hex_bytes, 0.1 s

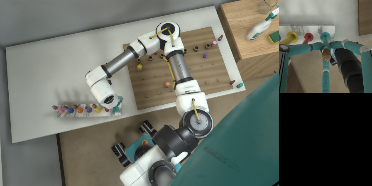R -137 1092 214, 3 100 -1, 88 -3 -47, 13, tips 0 -12 198, 13 8 198, -10 7 198. Base. Camera 1212, 0 97 26, 100 0 0

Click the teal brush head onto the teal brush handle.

8017FF7E1800800800E548008007F4800800800800800800800800800
